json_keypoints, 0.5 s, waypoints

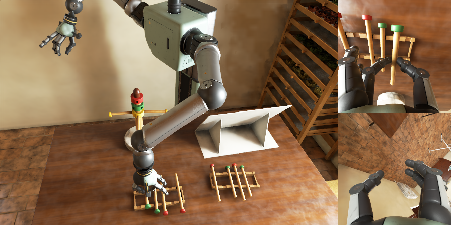R 537 -294 403, 50 0 -87, 82 32 47, 48, tips 0 -34 145, 23 32 146, 0 31 147, -23 102 129. L 553 443 79, 0 0 -100, 86 -51 0, 6, tips 0 12 145, 23 -83 143, 0 -12 147, -23 -82 143. Base. Camera 832 913 1036, -47 -56 -68, -78 63 2
{"right": {"points": [477.8, -294.2, 507.3, 509.4, -304.7, 387.2, 565.1, -283.4, 419.0], "thumb": [0.0, -33.8, 144.5], "index": [23.0, 31.9, 146.4], "middle": [0.0, 31.4, 146.9], "ring": [-23.0, 102.2, 129.1]}, "left": {"points": [552.9, 443.0, 199.5, 564.3, 436.5, 79.4, 541.5, 449.8, 79.5], "thumb": [0.0, 12.4, 144.6], "index": [23.0, -83.0, 142.9], "middle": [0.0, -11.8, 146.6], "ring": [-23.0, -82.4, 143.1]}, "base": [0.0, 0.0, 0.000]}

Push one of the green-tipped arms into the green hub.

{"right": {"points": [477.7, -293.8, 507.5, 509.2, -304.3, 387.3, 565.0, -283.0, 419.1], "thumb": [0.0, -33.6, 144.5], "index": [23.0, 31.7, 147.1], "middle": [0.0, 31.8, 147.0], "ring": [-23.0, 102.3, 129.0]}, "left": {"points": [566.0, 423.1, 226.3, 574.0, 417.4, 106.3, 557.4, 428.5, 106.4], "thumb": [0.0, 3.0, 140.5], "index": [23.0, -78.0, 144.6], "middle": [0.0, 3.6, 139.6], "ring": [-23.0, -78.5, 144.6]}, "base": [0.1, 0.0, 0.000]}
